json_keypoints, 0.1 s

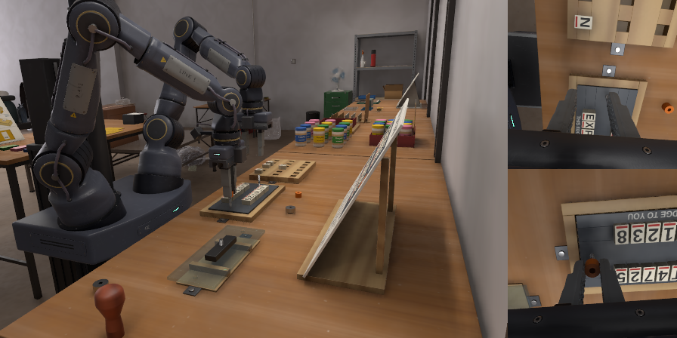R 399 -18 65, 0 0 -100, 0 100 0, 17. L 372 216 112, 0 0 -100, 100 -2 0, 36. Base. Camera 798 -828 361, -37 89 -26, 93 37 -4
{"right": {"points": [398.9, -18.6, 184.7, 398.7, -36.8, 64.6, 398.6, 0.1, 64.7]}, "left": {"points": [372.4, 216.2, 232.0, 400.3, 215.5, 112.0, 344.4, 216.6, 112.0]}, "base": [0.0, 0.0, 0.000]}

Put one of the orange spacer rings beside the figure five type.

{"right": {"points": [399.2, -19.2, 181.5, 399.0, -33.0, 61.4, 399.0, -4.4, 61.5]}, "left": {"points": [372.3, 216.0, 232.0, 400.2, 215.5, 112.0, 344.3, 216.5, 112.0]}}
